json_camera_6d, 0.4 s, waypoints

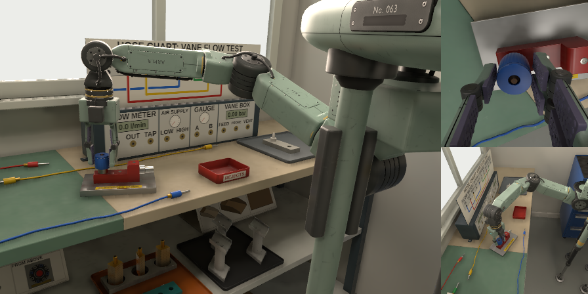R -294 25 903, -5 95 30, 100 3 9, 40. Base. Camera 392, 5 -95 -30
{"arm": {"position": [-0.294, 0.025, 0.903], "rotation": [-0.074, -0.300, 0.951, 0.996, 0.029, 0.087], "gripper": 0.040}, "base": [0.000, 0.000, 0.000]}

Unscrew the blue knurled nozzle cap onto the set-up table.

{"arm": {"position": [-0.295, 0.025, 0.903], "rotation": [-0.478, -0.286, 0.831, 0.877, -0.098, 0.471], "gripper": 0.030}, "base": [0.000, 0.000, 0.000]}
